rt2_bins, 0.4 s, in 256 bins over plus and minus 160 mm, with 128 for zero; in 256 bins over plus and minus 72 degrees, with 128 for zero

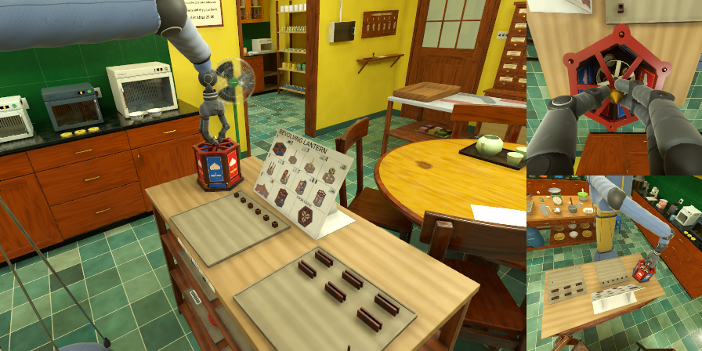R 901 82 214, 0 -1 -100, -99 12 0, 10, tips 0 -18 176, 15 10 176, -15 20 178. Base. Camera 307 -1088 679, 52 72 -45, 80 -60 -5

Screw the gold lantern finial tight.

0 127 127 128 127 127 52 255 128 128 128 128 130 129 128 126 127 128 128 128
